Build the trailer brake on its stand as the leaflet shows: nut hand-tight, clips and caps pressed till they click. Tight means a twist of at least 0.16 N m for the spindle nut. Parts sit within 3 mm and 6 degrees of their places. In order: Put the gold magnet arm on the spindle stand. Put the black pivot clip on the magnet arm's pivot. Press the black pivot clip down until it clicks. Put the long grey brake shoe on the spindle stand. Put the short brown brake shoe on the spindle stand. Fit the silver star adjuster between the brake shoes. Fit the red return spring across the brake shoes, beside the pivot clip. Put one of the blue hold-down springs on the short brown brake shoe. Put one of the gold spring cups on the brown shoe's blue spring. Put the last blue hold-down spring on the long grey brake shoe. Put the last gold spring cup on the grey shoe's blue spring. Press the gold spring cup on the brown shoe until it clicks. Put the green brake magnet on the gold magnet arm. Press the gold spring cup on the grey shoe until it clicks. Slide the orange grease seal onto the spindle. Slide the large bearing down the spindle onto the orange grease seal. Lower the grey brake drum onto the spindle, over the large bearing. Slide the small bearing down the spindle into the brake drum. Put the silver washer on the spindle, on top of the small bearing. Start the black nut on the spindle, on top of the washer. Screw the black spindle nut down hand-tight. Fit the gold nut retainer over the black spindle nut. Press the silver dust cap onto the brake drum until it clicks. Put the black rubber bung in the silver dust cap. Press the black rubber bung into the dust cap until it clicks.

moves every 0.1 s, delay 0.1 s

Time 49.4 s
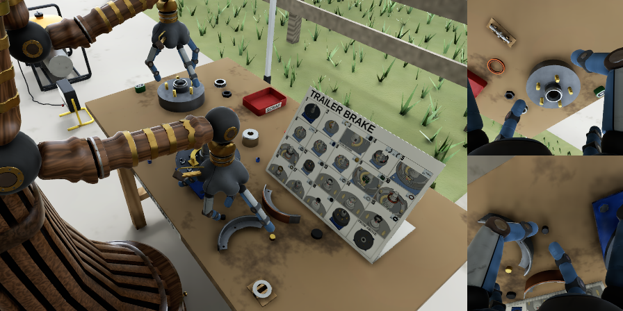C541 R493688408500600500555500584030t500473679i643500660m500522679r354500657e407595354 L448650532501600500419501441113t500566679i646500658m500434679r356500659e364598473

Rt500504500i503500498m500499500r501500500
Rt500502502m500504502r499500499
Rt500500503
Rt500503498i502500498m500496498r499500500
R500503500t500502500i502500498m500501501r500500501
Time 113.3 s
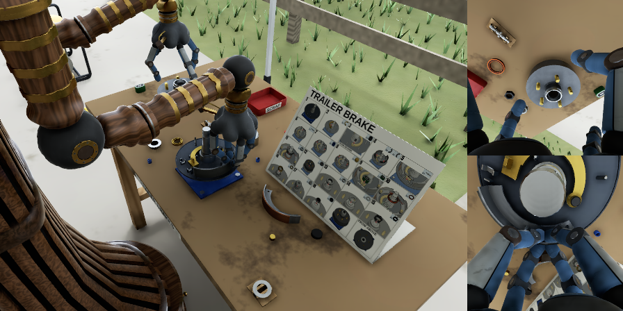C541 R498674443494600499595506530006t500487678i510498677m498513678r488501677e427599372 L448650532501600500419501441113t500566679i646500658m500434679r356500659e364598473

Rt499503499i497502499m501496498r504498498
Rt500499500i501500500m500501500r499500500
Rt500499500i501501500m500501500r499500500
Rt500498499i502501499m501501499r499499499
Rt500498499i502501499m501502499r498499499
Rt500497499i504501499m501503499r496499499
Rt500497500i504501500m501504500r496499500
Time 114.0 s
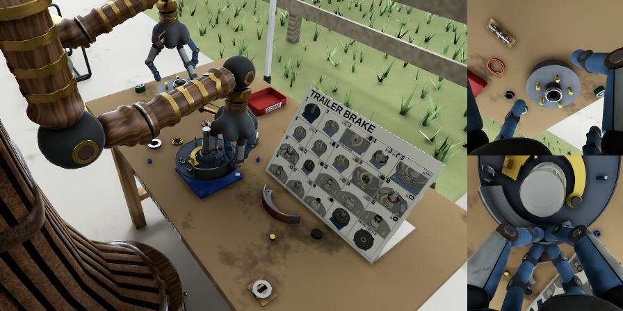C541 R498674443494600498595506530013t500483678i513498677m498516678r484502677e427599372 L448650532501600500419501441113t500566679i646500658m500434679r356500659e364598473

Rt500498500i504501500m500502500r498499500
Ri502500500
Ri503501501m501501500r500500501
Rt500499501i503501502m501501501r499500502
Rm501502501r498500502
Rt500499501
hold
R499500500t500496500i506501501m501504500r495499500
R499496500t500496500i507501501
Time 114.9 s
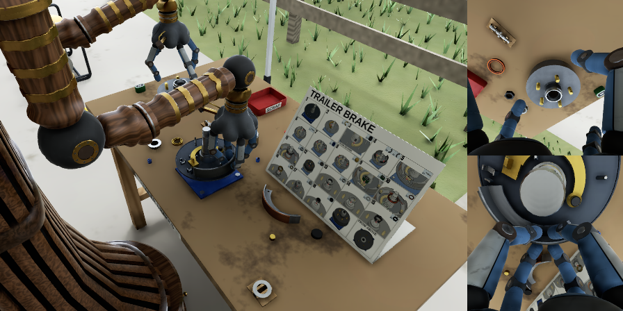C541 R498674443494600498595506531021t500480679i520500678m499521679r480501679e428599373 L448650532501600500419501441113t500566679i646500658m500434679r356500659e364598473

R499491499i505500500
R500485498i501500500
R501481497501498499500
R503481495501495499500
R504483492500492499500
